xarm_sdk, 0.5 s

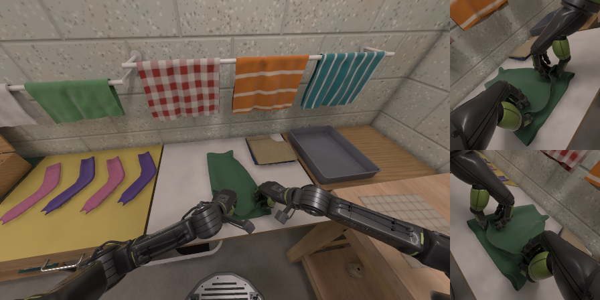R 388 -151 28, 4 17 -98, 84 52 12, 13, tips 15 34 124, 21 62 125, 4 63 125, -12 62 121, -28 63 109. L 365 -35 28, 8 -15 -99, -95 30 -13, 14, tips 16 -33 124, 21 -62 126, 4 -62 125, -13 -60 121, -28 -63 109. Base. Head -1 44. Camera 104 -3 593, 72 -2 -69, -2 -100 0
right.set_servo_cartesian([387.5, -150.8, 27.7, 172.9, -7.2, 122.8])
right.set_gripper_position(116)
right.move_thumb(15.0, 34.1, 123.7)
right.move_index(21.0, 61.7, 125.0)
right.move_middle(3.9, 62.7, 124.7)
right.move_ring(-12.1, 61.7, 121.1)
right.move_little(-27.7, 63.3, 109.5)
left.set_servo_cartesian([364.7, -35.0, 28.1, -172.7, -6.6, -108.5])
left.set_gripper_position(125)
left.move_thumb(15.6, -33.1, 124.2)
left.move_index(20.8, -62.1, 125.6)
left.move_middle(4.2, -62.3, 125.3)
left.move_ring(-12.6, -60.3, 121.4)
left.move_little(-28.1, -63.1, 109.2)
base.move(0.0, 0.0, 0.0)
head.move(-1.3, 43.9)

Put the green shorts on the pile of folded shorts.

right.set_servo_cartesian([382.7, -152.4, 30.7, 174.4, -6.7, 122.6])
right.set_gripper_position(419)
right.move_thumb(14.8, 12.0, 124.7)
right.move_index(21.0, 81.4, 125.9)
right.move_middle(3.9, 81.2, 125.5)
right.move_ring(-12.2, 80.7, 121.9)
right.move_little(-27.6, 84.2, 109.7)
left.set_servo_cartesian([361.7, -33.6, 30.3, -174.0, -6.4, -108.4])
left.set_gripper_position(417)
left.move_thumb(14.9, -12.5, 124.4)
left.move_index(20.8, -81.2, 125.6)
left.move_middle(4.2, -81.3, 125.2)
left.move_ring(-12.6, -80.2, 121.4)
left.move_little(-27.7, -84.1, 109.3)
base.move(0.1, 0.0, 0.0)
